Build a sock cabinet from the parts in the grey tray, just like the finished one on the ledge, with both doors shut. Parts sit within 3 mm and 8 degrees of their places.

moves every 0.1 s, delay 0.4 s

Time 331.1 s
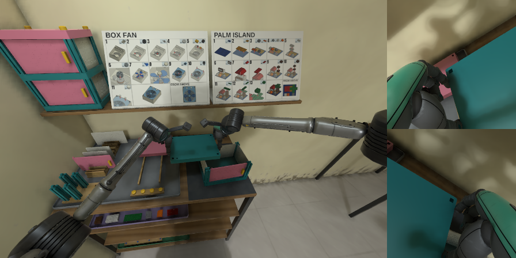C538 R526610364495600497495503600039t507510624i514584625m506543573r490541564l478539558e595537290 L471609356506600502518501402037t509488624i513415625m506456573r490460565l479461558e424589266 E494536

R513499498500499500500 L519499496
R513499498 L518499496
R513499497 L518499497
R513499497 L518499497500500500500
R514499497 L518499497
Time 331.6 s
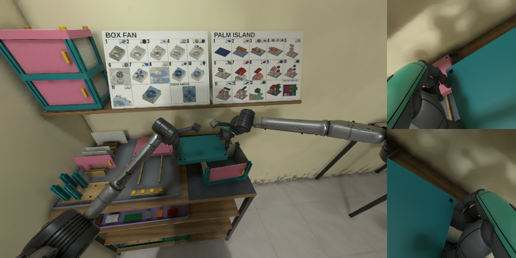C538 R535610364495600497494503600041t508509624i515585625m506543573r490541564l478539558e600537286 L479609355507600502519500402038t510489624i514415625m506456573r490460565l479461558e429589267 E494536

R514499498 L518499497
R514498499499499500500 L518499497
R513498498 L517498496500499500500
R513499498 L517498496
R513500497 L517499496
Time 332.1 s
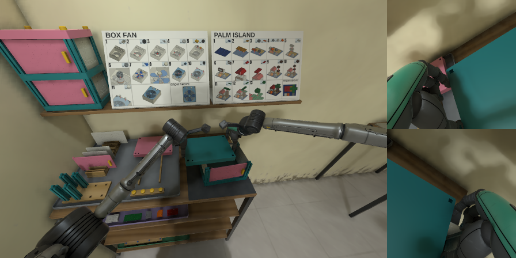C538 R543610363495600497493503600042t508508624i515586625m506543573r490541564l478539558e605537281 L487609353507600502519500402039t511490624i514415625m506456573r490460565l479461558e433589268 E494536

R512501498500500501500 L517499497
R511500499t506499500i500501500m500500502r500500502l501500502 L515499498
R510500499500500500500t507499500 L515500497500499499500
R509500499t508499500i500501500 L514501497
R508501498500500500500 L514501498
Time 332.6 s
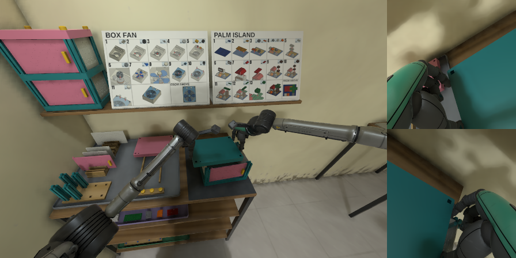C538 R551610362494600496492503600042t509507624i515586625m506543573r490541565l478539558e608537277 L495609351506600501520500402040t511490624i514414625m506456573r490460565l479461558e439589269 E494536

R507501498t509500501 L514500499
R506501498t510501501 L514500499
R506501499t511501501 L514501499
R505501498t512501501 L514501499
R503501498t513501500 L513500498
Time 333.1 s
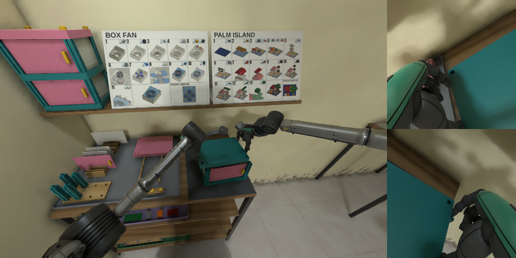C538 R556611362495600496491503600045t509505624i515587625m506543575r490541566l479539560e610537274 L501610351507600501521500402040t510490624i514414625m506456573r490460565l479461558e443588269 E494536

R501500498500500501500t514502500i500501500 L512499498
R499500499 L511499499
Rt515502501 L510499500
Rt516502501 L509499499501500499500
R494499498t517502501
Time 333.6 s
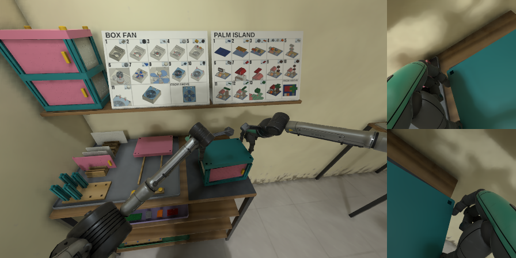C538 R560612362495600496490503599045t509506624i515587625m506543575r490541566l479539560e612537272 L505611350506600501521500402040t509490624i513414625m506456573r490460565l479461558e446588270 E494536

Rt518502501
Rt518503501
Ri501500501
hold
R492499500500500501500t517503500 L508499500
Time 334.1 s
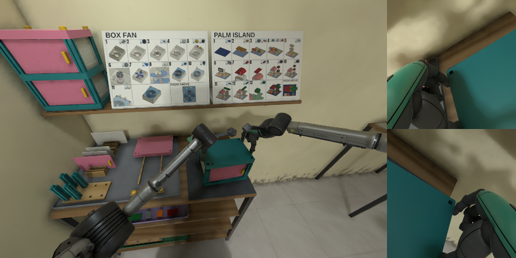C538 R561612361495600496490503599044t509506624i514588625m506543575r490541566l479539560e612537272 L506611350506600502522500402039t507489624i512413625m506456573r490460565l479461558e447588270 E494536

R492499500501500501500 L509498500501501500500
R492499500501500501500i501499500 L509498500
R492498500501500501500t517503500 L508499499502501499500
R491498500501500501500i502498500 L508499500
L508499500
R491498499501501501500 L509499501502502499500
R491498500i502498500
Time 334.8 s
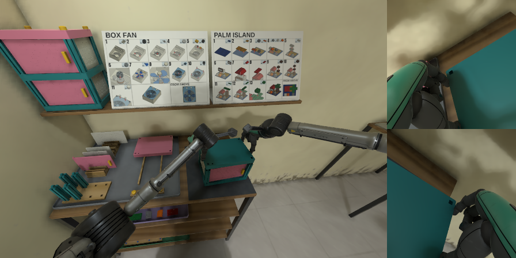C538 R561612362495600498489502599044t509507624i514588626m506543575r490541566l479539560e612537272 L507612351506600504522502403039t507489624i512413625m506456573r490460565l479461558e448588270 E494536

R490498499501500502500i503498500
R490497499
Rt517504500i503498500
R490498499
hold
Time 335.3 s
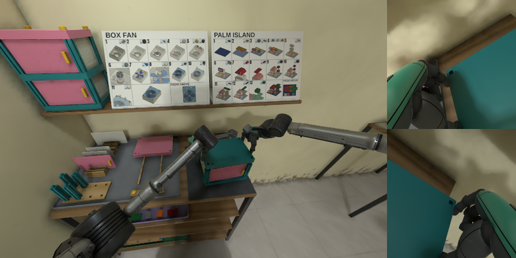C538 R561612362495600499489500599044t509506624i514588625m506543575r490541566l479539560e612537271 L507612352506600505522503402039t506489624i512413625m506456573r490460565l479461558e448588270 E494536

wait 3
R490499499 L508497498501501499500
R490500499501500501500t516504501i503497501 L508498498
R490500499 L509499498
R490500498i503497501 L509500499
R490500499
R490501499 L508499498
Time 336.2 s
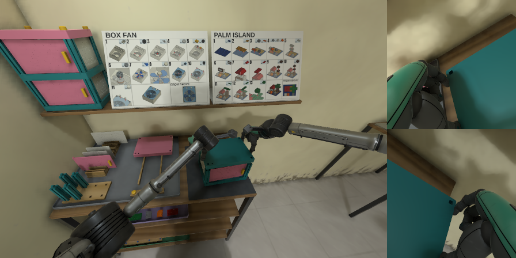C538 R561613362495600500489499599044t510507624i515588625m506543575r490541566l479539560e612538271 L507612352505600506523504403039t506489624i512413625m506456573r490460565l479461558e448588270 E494536

L508499498
R489500498i503497500 L508500498
R489500498 L509500499
R490501498 L509501499
R490502499 L509500499
